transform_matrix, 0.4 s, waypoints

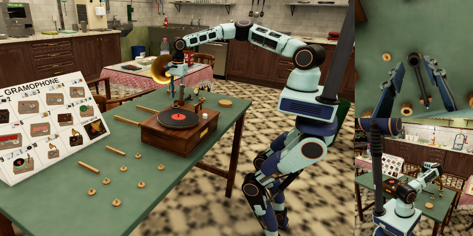R 633 135 76, 0 0 -100, 100 -3 0, 46. Base. Camera -4 1244 530, 45 -79 -42, -86 -50 3
matrix: 0.025 1.000 0.001 0.633 1.000 -0.025 0.002 0.135 0.002 0.001 -1.000 0.076; gripper: 0.046
base: 0.000 0.000 0.000

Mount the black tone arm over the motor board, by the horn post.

matrix: 0.023 1.000 0.001 0.633 1.000 -0.023 0.004 0.134 0.004 0.001 -1.000 0.043; gripper: 0.040
